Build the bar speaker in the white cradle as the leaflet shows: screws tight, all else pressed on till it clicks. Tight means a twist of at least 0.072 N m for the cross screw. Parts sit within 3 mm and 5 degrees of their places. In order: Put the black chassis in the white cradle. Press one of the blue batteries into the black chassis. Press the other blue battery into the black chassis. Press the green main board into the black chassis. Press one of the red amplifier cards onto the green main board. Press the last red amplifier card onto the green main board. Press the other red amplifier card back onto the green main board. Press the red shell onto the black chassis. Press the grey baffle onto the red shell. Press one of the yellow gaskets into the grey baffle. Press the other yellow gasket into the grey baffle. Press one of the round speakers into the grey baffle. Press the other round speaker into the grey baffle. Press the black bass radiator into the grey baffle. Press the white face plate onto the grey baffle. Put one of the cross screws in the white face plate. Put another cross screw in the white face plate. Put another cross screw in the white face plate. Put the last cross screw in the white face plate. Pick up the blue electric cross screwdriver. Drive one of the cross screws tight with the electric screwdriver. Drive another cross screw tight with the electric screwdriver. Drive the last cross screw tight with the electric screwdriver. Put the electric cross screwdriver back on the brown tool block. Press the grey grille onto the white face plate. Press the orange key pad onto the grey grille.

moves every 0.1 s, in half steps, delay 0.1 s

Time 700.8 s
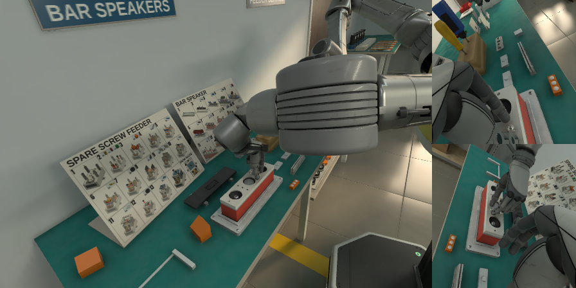C530 R566589445500600500413500451071t511507634i526594635m507594635r489544572e629495523 L520616406510600499454503411007t516466634i516432636m507453579r489456571e526525314

hold
hold
L502484501e500490506
L502470504
L499470523
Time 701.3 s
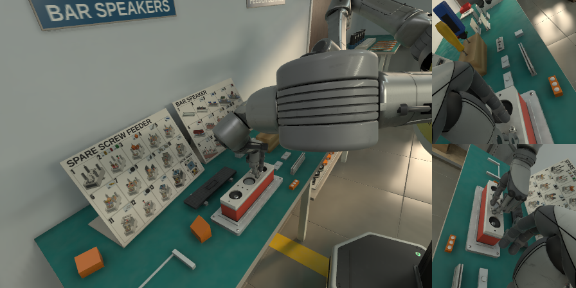C530 R566589445500600500413500451071t511507634i526594635m507594635r489544572e629495523 L520613406510600499454504411007t516466634i516432636m507453580r489456571e527523314

L494478546
L490488571500500503500
L487496587500500506500e483504581
L488498593500500506500e483506589
